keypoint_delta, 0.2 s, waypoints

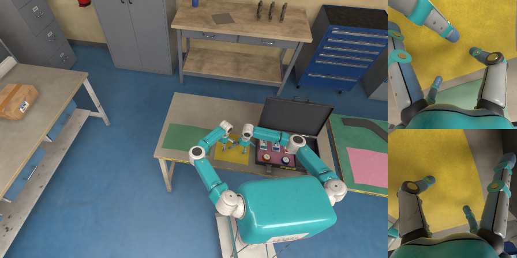R 353 1339 786, 0 100 0, 12 0 -99, 77, tips 0 -49 123, 93 0 112, 0 41 123, -94 0 111. L 212 1338 813, 0 100 0, 12 0 -99, 75, tips 0 48 123, 96 0 108, 0 -40 123, -96 0 109. Base. Camera 1360, 0 82 58, 100 -1 0

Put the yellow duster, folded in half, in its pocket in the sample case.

R500508501501501482497501517t500508500i504500496m500488500r497500497 L500509500499501517503501483t500492500i500500500m500512500r500500500 B500500500
